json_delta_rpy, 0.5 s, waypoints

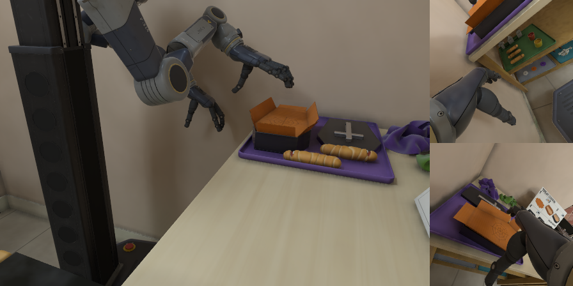R 404 145 918, 21 -7 -98, 93 -29 22, 96, tips 15 -36 107, 21 129 107, 4 130 108, -13 129 105, -31 125 84. L 209 261 762, 0 0 -100, -100 9 0, 96, tips 15 12 123, 21 -106 124, 4 -106 125, -13 -107 122, -28 -104 102. Base. Camera 423 -705 1102, -16 91 -38, 98 18 2

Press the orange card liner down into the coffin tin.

{"right": {"position": {"x": 6.7, "y": -4.1, "z": 6.0}, "rotation": {"roll": 0.0, "pitch": 1.1, "yaw": 8.2}, "thumb": {"thumb_x": -0.4, "thumb_y": -0.3, "thumb_z": -0.2}, "index": {"index_x": -0.1, "index_y": 0.1, "index_z": -0.1}, "middle": {"middle_x": 0.1, "middle_y": 0.4, "middle_z": -0.2}, "ring": {"ring_x": 0.1, "ring_y": 1.3, "ring_z": -1.2}, "little": {"little_x": 0.0, "little_y": 0.3, "little_z": -0.2}}, "left": {"position": {"x": 0.1, "y": 0.0, "z": 0.0}, "rotation": {"roll": 0.1, "pitch": 0.0, "yaw": 0.0}}, "base": {"forward": 0.2, "left": -0.1, "turn_left": 0.0}}
